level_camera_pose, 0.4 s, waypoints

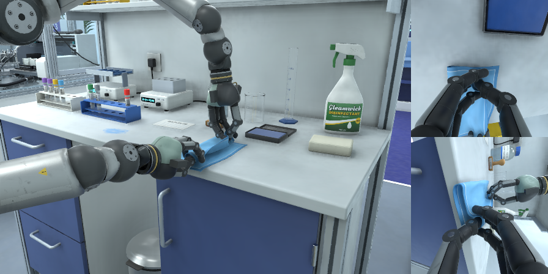R -32 291 745, 54 27 79, 16 -96 22, 0, tips 0 -1 144, 23 -4 144, 0 14 150, -23 -4 144. L 63 286 894, 13 99 -10, 79 -17 -59, 0, tips 0 0 143, 23 7 144, 0 -14 150, -23 3 144. Camera 1176, 0 31 95, 100 0 0
R492573436554527579516404522000t500500500i500500500m500500500r500500500 L516572474513599490579483441000t500500500i500500500m500500500r500500500

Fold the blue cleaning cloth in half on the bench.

R492573436555527579516404522027t500477501i500525503m500508496r500525503 L516572474513599490579483441027t500524502i500474503m500492497r500476503
